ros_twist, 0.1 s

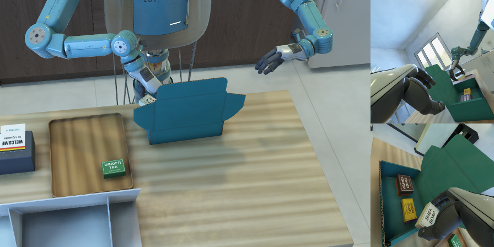R 453 -98 922, -1 0 -100, 82 57 -1, 59, tips 15 9 125, 21 83 125, 4 84 125. L 456 275 1008, 4 -71 -71, -38 64 -66, 47, tips 15 -15 125, 21 -78 126, 4 -78 125. Base. Camera 1735 -355 2222, -66 19 -73, 23 97 5

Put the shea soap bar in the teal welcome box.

right_twist: {linear: {x: 0.007, y: 0.235, z: 0.002}, angular: {x: 0.00, y: 0.03, z: -0.93}}
right_gripper: {position: 0.045}
right_thumb: {thumb_x: 0.000, thumb_y: 0.000, thumb_z: 0.000}
right_index: {index_x: 0.000, index_y: 0.000, index_z: 0.000}
right_middle: {middle_x: 0.000, middle_y: 0.000, middle_z: 0.000}
left_twist: {linear: {x: 0.000, y: 0.000, z: 0.000}, angular: {x: 0.00, y: 0.00, z: 0.00}}
left_gripper: {position: 0.047}
left_thumb: {thumb_x: 0.000, thumb_y: 0.000, thumb_z: 0.000}
left_index: {index_x: 0.000, index_y: 0.000, index_z: 0.000}
left_middle: {middle_x: 0.000, middle_y: 0.000, middle_z: 0.000}
cmd_vel: {linear: {x: 0.000, y: 0.000}, angular: {z: 0.00}}
